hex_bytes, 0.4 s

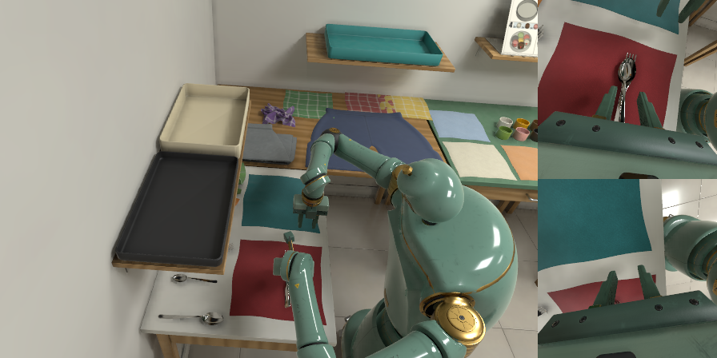R 183 966 827, 0 100 0, 100 0 -4, 36. L 118 964 647, 2 84 55, 100 0 -5, 36. Base. Camera 1028, 4 68 73, 100 -5 0

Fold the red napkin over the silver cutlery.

5D584981B800800800AB36B195172A80B4E47FCAB7800800800
